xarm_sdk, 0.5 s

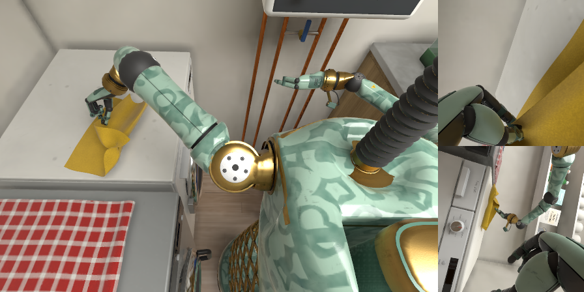R 469 9 949, 64 64 -42, -52 77 38, 28, tips 13 11 104, 13 68 106, 5 37 62. L 318 552 913, -43 8 -90, 0 -100 -9, 0, tips 11 -34 105, 14 -42 105, 6 -38 52. Camera -115 217 1439, 56 -1 -83, 1 -100 2
right.set_servo_cartesian([468.6, 8.8, 949.1, 138.2, 55.5, 177.4])
right.set_gripper_position(300)
right.move_thumb(12.7, 11.2, 104.5)
right.move_index(12.8, 67.8, 105.6)
right.move_middle(5.1, 36.6, 62.2)
left.set_servo_cartesian([318.4, 551.9, 912.7, -174.4, 25.2, 2.6])
left.set_gripper_position(0)
left.move_thumb(10.8, -33.7, 104.7)
left.move_index(14.2, -42.0, 105.2)
left.move_middle(5.6, -37.9, 52.4)

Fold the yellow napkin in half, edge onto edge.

right.set_servo_cartesian([468.5, 8.2, 949.2, 138.1, 55.5, 177.3])
right.set_gripper_position(302)
right.move_thumb(12.7, 10.7, 104.3)
right.move_index(12.7, 68.4, 105.3)
right.move_middle(5.2, 36.6, 62.3)
left.set_servo_cartesian([319.9, 584.4, 875.3, -173.6, 24.9, 2.5])
left.set_gripper_position(2)
left.move_thumb(14.4, -50.2, 98.5)
left.move_index(17.2, -26.0, 98.1)
